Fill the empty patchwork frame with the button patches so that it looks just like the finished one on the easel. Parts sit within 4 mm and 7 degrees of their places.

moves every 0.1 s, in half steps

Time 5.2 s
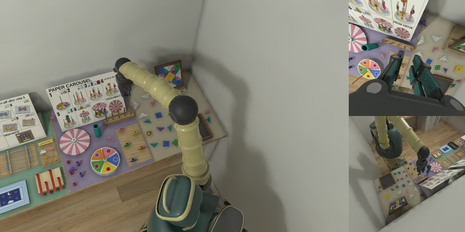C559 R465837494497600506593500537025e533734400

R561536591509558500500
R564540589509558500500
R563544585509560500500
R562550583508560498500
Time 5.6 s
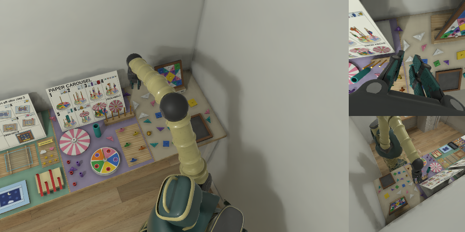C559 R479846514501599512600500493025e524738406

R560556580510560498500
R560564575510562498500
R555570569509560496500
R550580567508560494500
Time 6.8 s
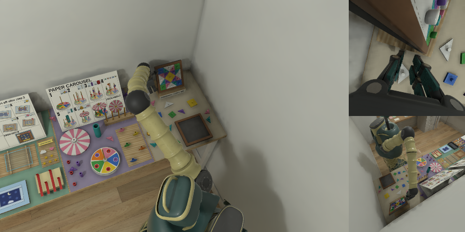C559 R502897543524597510541499409025e486777435

R499516498
hold
R499498498500500500500
hold
R496500497
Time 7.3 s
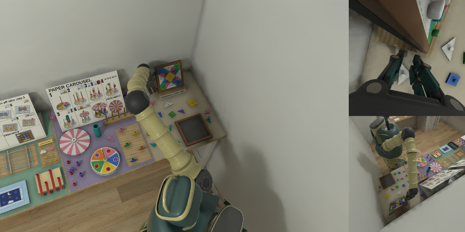C559 R502898543524597510540500409025e485778435

R489502490
R479504483
R473504480
R473506480
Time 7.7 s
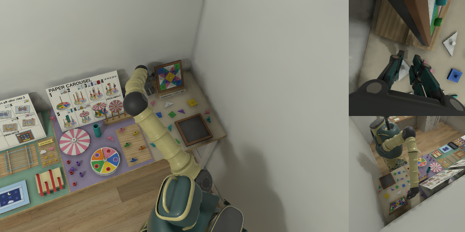C559 R498899540523597510541500409025e483779433

R485506487
R496506495
R502510499
R502514499
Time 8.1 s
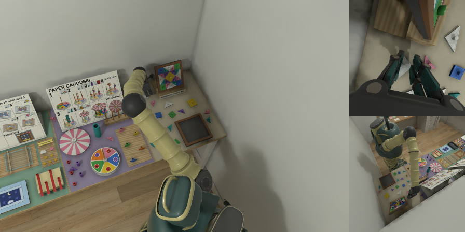C559 R496901538524597510540500409025e482779432

R500516500
R500512500
hold
hold
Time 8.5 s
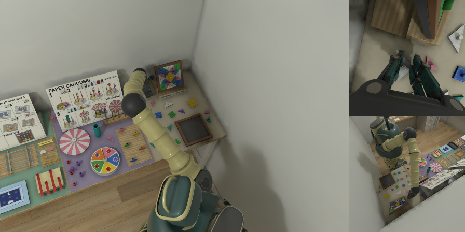C559 R496904539524597510540500409025e481781433

R500500500500500500476
hold
R500502500
hold
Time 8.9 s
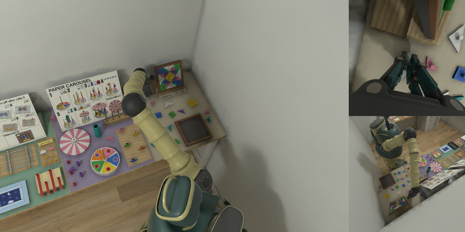C559 R496904539524597510540500409010e481781433

hold
hold
R501486497
R503470496
R506452484500502500500
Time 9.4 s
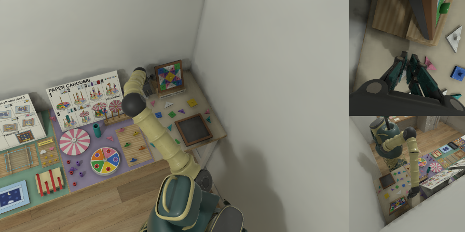C559 R496901538523597510540500409010e482779432

R514444464500504500500
R527452441500504500500
R538466422500504500500
R548482415499506498500
